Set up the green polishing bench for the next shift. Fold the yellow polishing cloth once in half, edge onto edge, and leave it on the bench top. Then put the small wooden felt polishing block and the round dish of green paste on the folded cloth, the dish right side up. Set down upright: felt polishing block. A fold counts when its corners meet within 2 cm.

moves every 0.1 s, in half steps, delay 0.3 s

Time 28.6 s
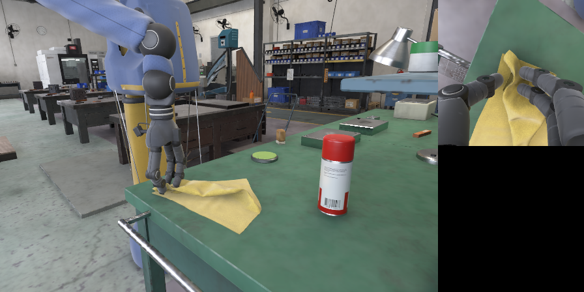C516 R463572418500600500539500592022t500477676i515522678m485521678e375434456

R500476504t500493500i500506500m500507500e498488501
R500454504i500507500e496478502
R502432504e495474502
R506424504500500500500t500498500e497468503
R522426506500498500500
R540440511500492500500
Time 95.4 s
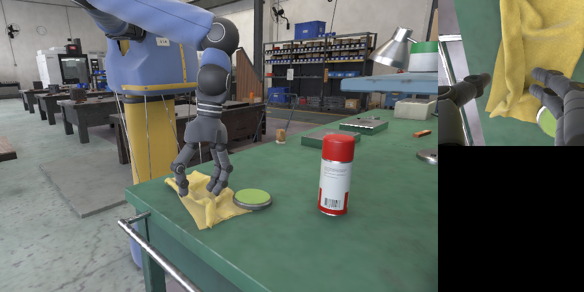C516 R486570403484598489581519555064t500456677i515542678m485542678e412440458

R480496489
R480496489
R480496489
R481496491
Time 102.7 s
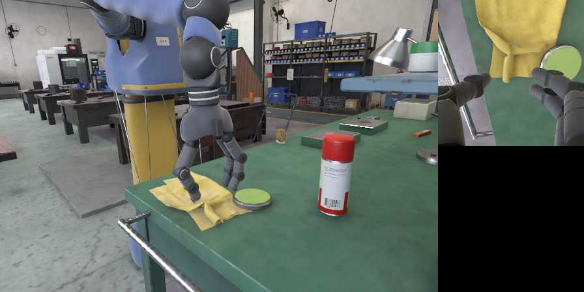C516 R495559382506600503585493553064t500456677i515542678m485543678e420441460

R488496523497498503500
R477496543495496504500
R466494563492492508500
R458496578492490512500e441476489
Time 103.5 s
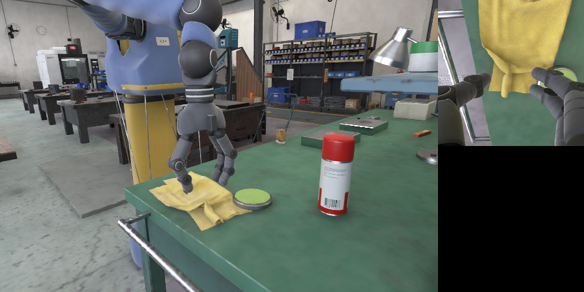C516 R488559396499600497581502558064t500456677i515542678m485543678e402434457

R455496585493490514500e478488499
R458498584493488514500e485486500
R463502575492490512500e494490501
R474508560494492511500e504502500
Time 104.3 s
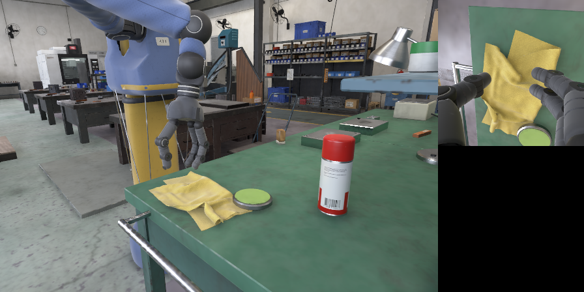C516 R471560429484597482570524567064t500456677i515542678m485543678e391429456

R503526507
R502516505
R502506504
hold
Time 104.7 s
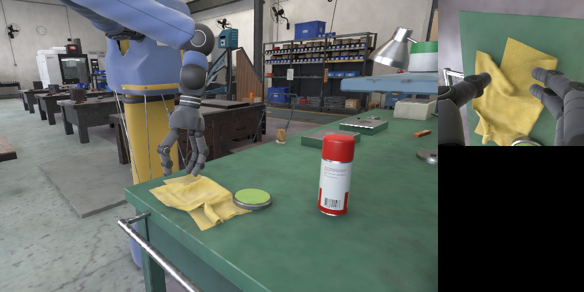C516 R472568431483597483570525567064t500456677i515542678m485543678e393433456

R499498503
hold
hold
R501496502
hold
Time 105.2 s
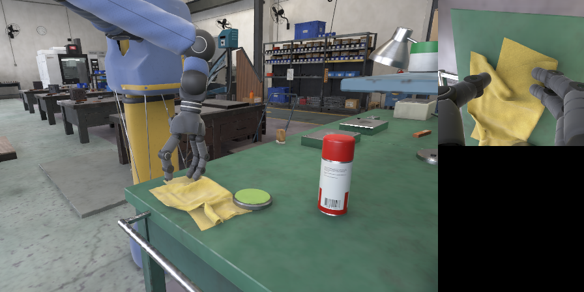C516 R472570431483597483570524567064t500456677i515542678m485543678e393434456

R503496501
hold
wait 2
R504496509
R511496515
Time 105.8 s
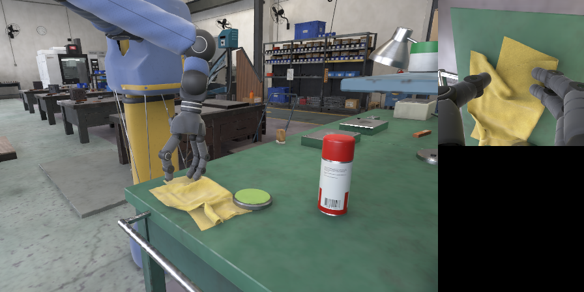C516 R472570431483597483570524567064t500456677i515542678m485543678e393434456

R514498518
R514498518
R513496520e516498502
R513496520
R513496520
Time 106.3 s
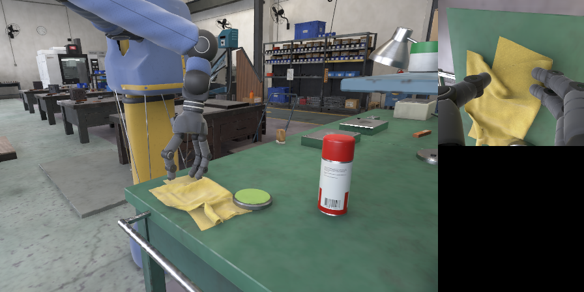C516 R474570434483597483570524567064t500456677i515542678m485543678e396434456

R513496519
R514496518
R513498519
R507498512
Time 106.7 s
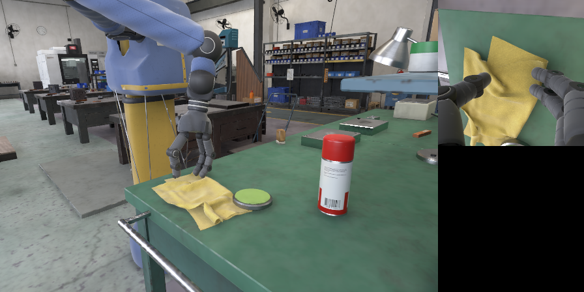C516 R477570437483597483570524567064t500456677i515542678m485543678e399434457

hold
R499496503
hold
hold
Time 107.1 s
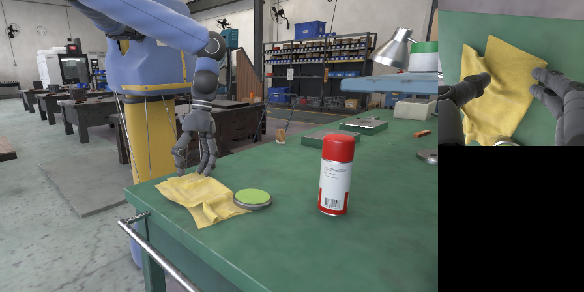C516 R479570439483597483570524567064t500456677i515542678m485543678e400434457

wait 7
R502496504
R507496510
R512496517
R513496519
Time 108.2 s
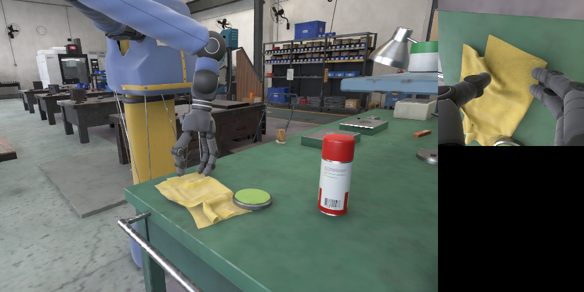C516 R479570440483597483570524567064t500456677i515542678m485543678e400434457

R512492517
R507478512
R500466504
R484472489
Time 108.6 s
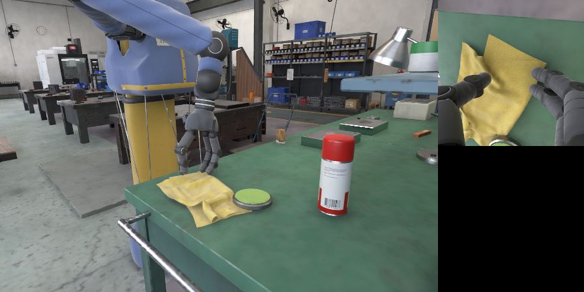C516 R482570442483597483570524567064t500456677i515542678m485543678e403434457

R471488480e472494497
R473506479
R486518489
R495522498
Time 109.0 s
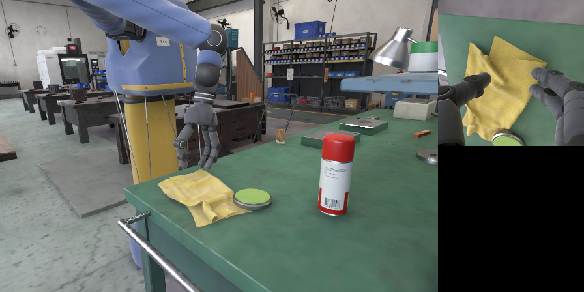C516 R479565440483597483570524567064t500456677i515542678m485543678e399431457

R498516501
R499506503
hold
hold
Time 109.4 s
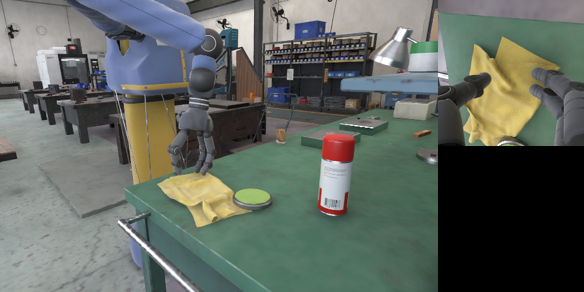C516 R477570438483597483570524567064t500456677i515542678m485543678e398434457

hold
R506498508
R511498515
R513496520
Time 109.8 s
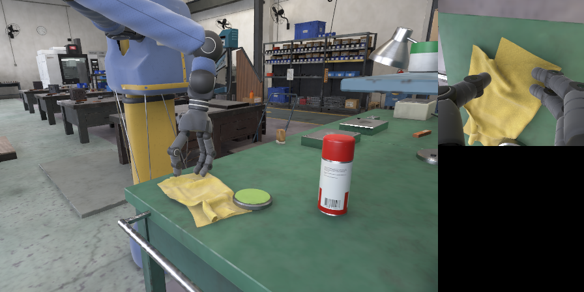C516 R477570439483597483570524567064t500456677i515542678m485543678e398434457

R513496520
R515496520
R514496518
R513496519
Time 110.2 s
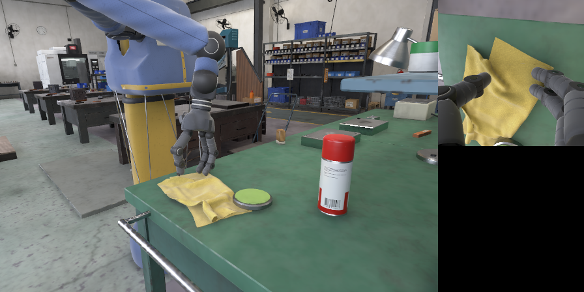C516 R479570442483597483570524567064t500456677i515542678m485543678e400434457

R513498520
R513498520e519502503
R513496519e519500503
hold
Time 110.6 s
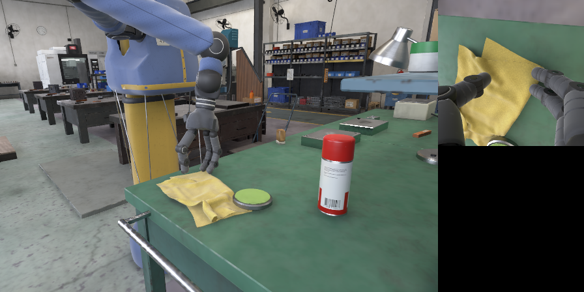C516 R482570445483597483570524567064t500456677i515542678m485543678e403435457

R502496505
hold
hold
R501480502
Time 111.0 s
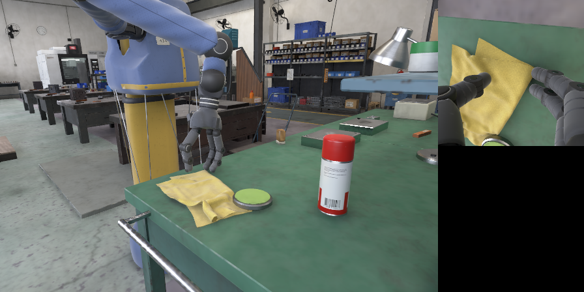C516 R484570447483597483570524567064t500456677i515542678m485543678e405434457

R497464499
R485468480
R467486460
R460496448e461500495
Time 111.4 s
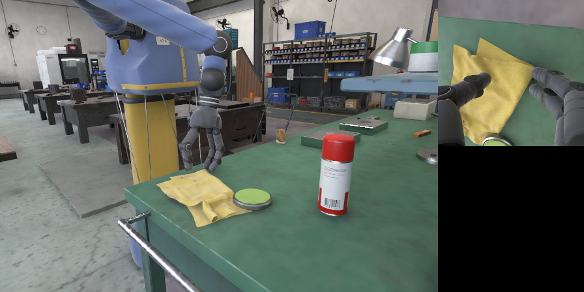C516 R484567447483597483570524567064t500456677i515542678m485543678e404432457

R460500448e463500496
R472508462e479506498
R482516479
R493518494
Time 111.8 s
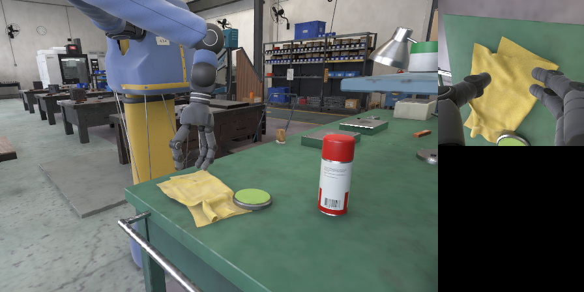C516 R476565437483597483570524568064t500456677i515542678m485543678e396431457

R501514502
R508508509
R513502514
R514498518
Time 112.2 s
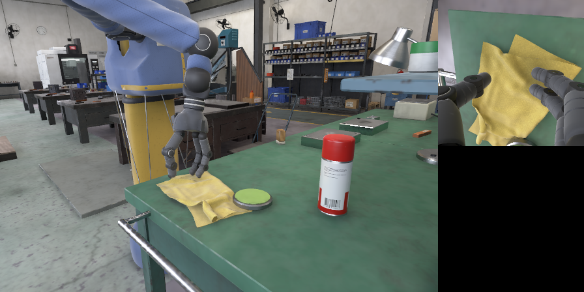C516 R474570433483597483570524567064t500456677i515542678m485543678e395433456

R518498521
R518498521
R518498521
R518496521
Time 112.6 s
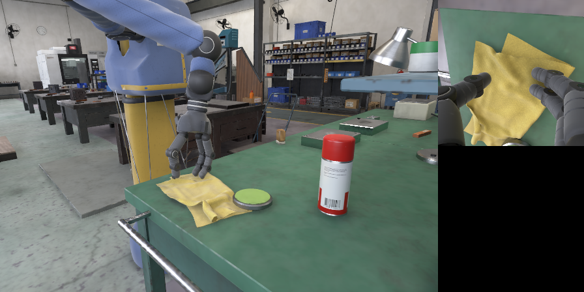C516 R477570436483597483570524567064t500456677i515542678m485543678e398434457

R518496521
R517496519
R517496519
R519496518
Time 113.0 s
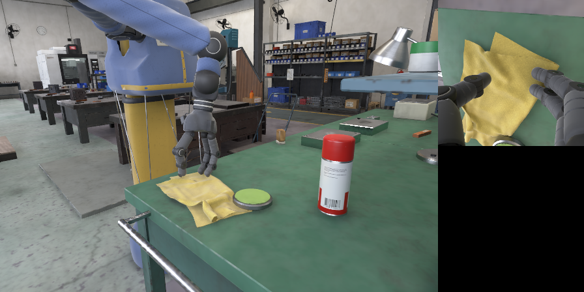C516 R481570440483597483570524567064t500456677i515542678m485543678e402435457

R517496519
R510496513
hold
hold
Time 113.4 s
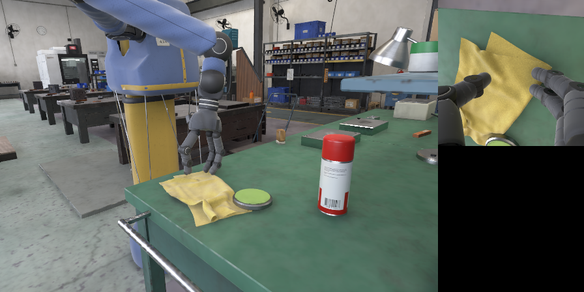C516 R485570443483597483570524567064t500456677i515542678m485543678e406435457

R501476497e503486501
R503452492
R507430475e500448504
R508426453500502500500e506436508
